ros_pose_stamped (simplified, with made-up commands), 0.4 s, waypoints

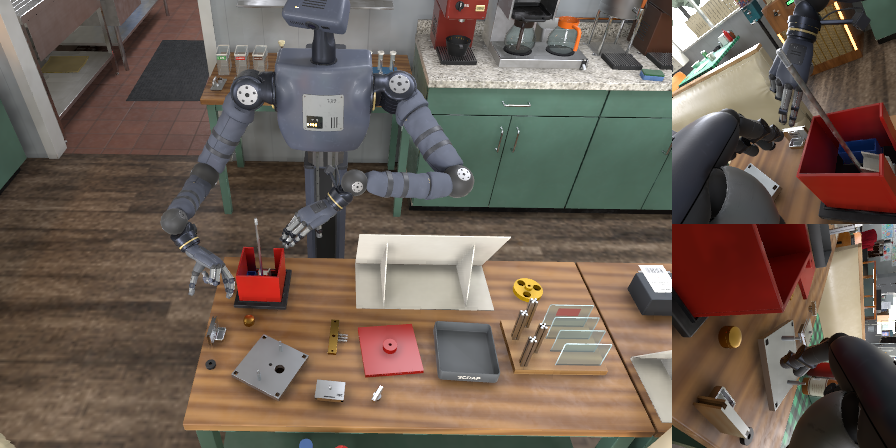R 556 -303 903, 61 -3 -79, 5 100 0, 92, tips 15 -6 124, 24 101 126, 6 101 125, -10 40 66, -22 39 60. L 426 -51 1004, 6 -27 -96, -49 83 -26, 96, tips 15 12 123, 21 -106 124, 4 -106 125, -13 -107 122, -28 -104 102. Base. Camera 1528 59 2000, -76 -1 -65, -2 100 1
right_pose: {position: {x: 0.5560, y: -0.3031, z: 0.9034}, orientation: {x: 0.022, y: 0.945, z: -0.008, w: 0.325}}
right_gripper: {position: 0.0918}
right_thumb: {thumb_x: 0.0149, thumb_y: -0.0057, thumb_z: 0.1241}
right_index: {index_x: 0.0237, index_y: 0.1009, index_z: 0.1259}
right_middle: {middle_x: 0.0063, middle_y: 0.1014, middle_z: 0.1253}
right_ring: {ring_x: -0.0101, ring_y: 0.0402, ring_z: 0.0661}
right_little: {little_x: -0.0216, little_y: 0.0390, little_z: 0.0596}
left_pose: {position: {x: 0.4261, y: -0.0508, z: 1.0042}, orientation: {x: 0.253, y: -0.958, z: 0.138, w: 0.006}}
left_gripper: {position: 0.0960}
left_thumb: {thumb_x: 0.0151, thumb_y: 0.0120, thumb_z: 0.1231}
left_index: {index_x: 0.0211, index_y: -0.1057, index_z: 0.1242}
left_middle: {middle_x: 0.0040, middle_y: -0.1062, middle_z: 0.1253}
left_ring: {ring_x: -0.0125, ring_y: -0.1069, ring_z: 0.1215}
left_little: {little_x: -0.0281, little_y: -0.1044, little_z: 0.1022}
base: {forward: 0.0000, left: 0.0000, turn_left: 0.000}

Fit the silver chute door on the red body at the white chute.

right_pose: {position: {x: 0.5906, y: -0.2995, z: 0.8650}, orientation: {x: 0.024, y: 0.945, z: -0.008, w: 0.325}}
right_gripper: {position: 0.0547}
right_thumb: {thumb_x: 0.0150, thumb_y: 0.0171, thumb_z: 0.1246}
right_index: {index_x: 0.0237, index_y: 0.0827, index_z: 0.1254}
right_middle: {middle_x: 0.0062, middle_y: 0.0816, middle_z: 0.1252}
right_ring: {ring_x: -0.0102, ring_y: 0.0404, ring_z: 0.0660}
right_little: {little_x: -0.0210, little_y: 0.0393, little_z: 0.0601}
left_pose: {position: {x: 0.4264, y: -0.0509, z: 1.0040}, orientation: {x: 0.253, y: -0.958, z: 0.138, w: 0.006}}
